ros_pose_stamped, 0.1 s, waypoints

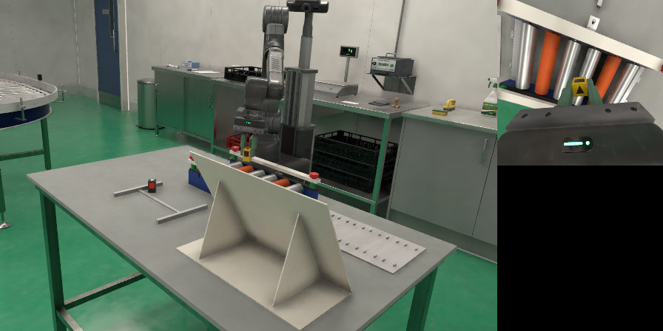R 411 237 155, 13 5 -99, 41 -91 1, 25. Base. Camera 1420 1218 569, -68 -66 -31, -71 71 6
pose: {position: {x: 0.4113, y: 0.2368, z: 0.1550}, orientation: {x: -0.976, y: -0.207, z: -0.070, w: 0.011}}
gripper: {position: 0.0252}
base: {forward: 0.0000, left: 0.0000, turn_left: 0.000}

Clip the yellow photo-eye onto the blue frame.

pose: {position: {x: 0.2685, y: 0.2482, z: 0.1564}, orientation: {x: -0.996, y: -0.023, z: -0.085, w: 0.001}}
gripper: {position: 0.0105}
